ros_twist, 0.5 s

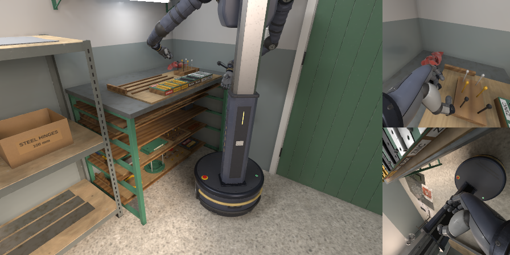R 179 46 896, -97 21 8, -1 32 -95, 45, tips 15 17 124, 21 77 125, 4 77 125, -12 78 122, -27 80 109. L 538 416 995, -7 -66 -75, -99 13 -2, 28, tips 16 -17 107, 16 -77 108, 6 -43 74, -10 -41 66, -21 -39 59. Base. Camera -1298 386 1314, 88 -6 -46, -6 -100 1

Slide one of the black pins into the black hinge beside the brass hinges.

right_twist: {linear: {x: 0.000, y: 0.000, z: 0.000}, angular: {x: 0.00, y: 0.00, z: 0.00}}
right_gripper: {position: 0.045}
right_thumb: {thumb_x: 0.000, thumb_y: 0.000, thumb_z: 0.000}
right_index: {index_x: 0.000, index_y: 0.000, index_z: 0.000}
right_middle: {middle_x: 0.000, middle_y: 0.000, middle_z: 0.000}
right_ring: {ring_x: 0.000, ring_y: 0.000, ring_z: 0.000}
right_little: {little_x: 0.000, little_y: 0.000, little_z: 0.000}
left_twist: {linear: {x: -0.080, y: -0.001, z: -0.041}, angular: {x: -1.15, y: -0.10, z: 0.71}}
left_gripper: {position: 0.028}
left_thumb: {thumb_x: 0.000, thumb_y: 0.000, thumb_z: 0.000}
left_index: {index_x: 0.000, index_y: 0.000, index_z: 0.000}
left_middle: {middle_x: 0.000, middle_y: 0.000, middle_z: 0.000}
left_ring: {ring_x: 0.000, ring_y: 0.000, ring_z: 0.000}
left_little: {little_x: 0.000, little_y: 0.000, little_z: 0.000}
cmd_vel: {linear: {x: 0.000, y: 0.000}, angular: {z: 0.000}}
